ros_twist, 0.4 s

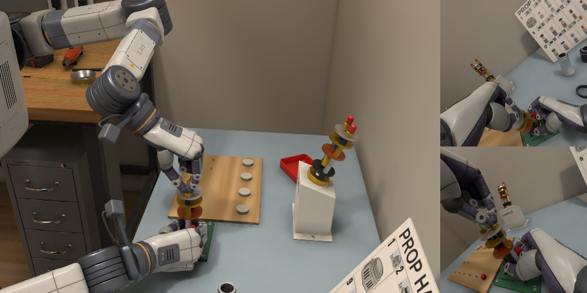R 539 -107 864, 5 93 -36, 99 -1 12, 8, tips 22 30 124, 17 63 125, 6 43 72, -10 40 65, -21 39 58. L 538 -119 967, 10 4 -99, -99 0 -10, 0, tips 16 -41 122, 17 -53 124, 7 -45 63, -10 -43 56, -22 -42 51. Base. Camera 677 -840 1475, -9 86 -50, 99 11 1

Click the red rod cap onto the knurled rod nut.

right_twist: {linear: {x: 0.000, y: 0.000, z: 0.000}, angular: {x: 0.00, y: 0.00, z: 0.00}}
right_gripper: {position: 0.008}
right_thumb: {thumb_x: 0.000, thumb_y: 0.000, thumb_z: 0.000}
right_index: {index_x: 0.000, index_y: 0.000, index_z: 0.000}
right_middle: {middle_x: 0.000, middle_y: 0.000, middle_z: 0.000}
right_ring: {ring_x: 0.000, ring_y: 0.000, ring_z: 0.000}
right_little: {little_x: 0.000, little_y: 0.000, little_z: 0.000}
left_twist: {linear: {x: 0.001, y: -0.002, z: 0.004}, angular: {x: 0.00, y: 0.00, z: 0.00}}
left_gripper: {position: 0.000}
left_thumb: {thumb_x: -0.001, thumb_y: 0.013, thumb_z: 0.010}
left_index: {index_x: -0.004, index_y: -0.015, index_z: 0.012}
left_middle: {middle_x: 0.000, middle_y: 0.000, middle_z: 0.000}
left_ring: {ring_x: 0.000, ring_y: 0.000, ring_z: 0.000}
left_little: {little_x: 0.000, little_y: 0.000, little_z: 0.000}
cmd_vel: {linear: {x: 0.000, y: 0.000}, angular: {z: 0.000}}
